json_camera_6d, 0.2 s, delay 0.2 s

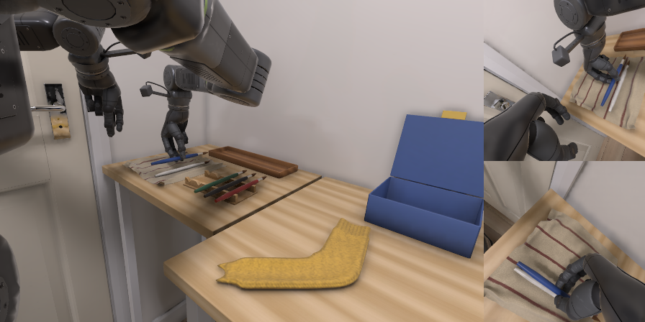R -183 -14 797, 35 94 -6, -65 29 70, 8, tips 15 34 124, 24 57 125, 6 57 126, -10 41 61, -22 40 55. L -300 -77 626, -4 95 30, 26 30 -92, 38, tips 15 -20 125, 24 -73 126, 6 -73 125, -10 -41 66, -22 -39 59. Base. Camera 273, 3 -95 -30
{"right": {"position": [-0.183, -0.014, 0.797], "rotation": [-0.676, 0.203, -0.708, -0.650, 0.289, 0.703], "gripper": 0.008, "thumb": [0.015, 0.034, 0.124], "index": [0.024, 0.057, 0.125], "middle": [0.006, 0.057, 0.126], "ring": [-0.010, 0.041, 0.061], "little": [-0.022, 0.040, 0.055]}, "left": {"position": [-0.300, -0.077, 0.626], "rotation": [0.965, -0.046, 0.260, 0.261, 0.297, -0.918], "gripper": 0.038, "thumb": [0.015, -0.020, 0.125], "index": [0.024, -0.073, 0.126], "middle": [0.006, -0.073, 0.125], "ring": [-0.010, -0.041, 0.066], "little": [-0.022, -0.039, 0.059]}, "base": [0.000, 0.000, 0.000]}

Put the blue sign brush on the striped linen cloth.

{"right": {"position": [-0.184, -0.011, 0.798], "rotation": [-0.675, 0.206, -0.708, -0.651, 0.285, 0.703], "gripper": 0.000, "thumb": [0.014, 0.040, 0.122], "index": [0.024, 0.055, 0.125], "middle": [0.006, 0.054, 0.124], "ring": [-0.010, 0.042, 0.060], "little": [-0.021, 0.039, 0.055]}, "left": {"position": [-0.300, -0.076, 0.626], "rotation": [0.965, -0.045, 0.260, 0.261, 0.297, -0.918], "gripper": 0.038, "thumb": [0.015, -0.020, 0.125], "index": [0.024, -0.073, 0.125], "middle": [0.006, -0.074, 0.125], "ring": [-0.010, -0.040, 0.066], "little": [-0.021, -0.040, 0.058]}, "base": [0.000, 0.000, 0.000]}
